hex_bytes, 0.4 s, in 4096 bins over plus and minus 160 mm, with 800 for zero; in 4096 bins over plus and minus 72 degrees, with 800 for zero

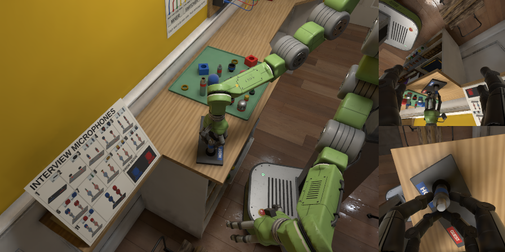R 102 873 669, 0 100 0, -82 0 57, 22, tips 18 -19 147, 18 19 146, -18 6 147, -18 -7 147. L 193 765 295, -18 87 47, -94 0 -35, 126, tips 18 74 147, 18 -74 147, -18 -74 147, -18 74 147. Base. Camera 946, 0 76 65, 100 0 0

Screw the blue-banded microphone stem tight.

80B7D67FD8007FE938F7D8008A27B18007167888007197688008EB775800800800800800800000800800800800800800800800800800800800800800800
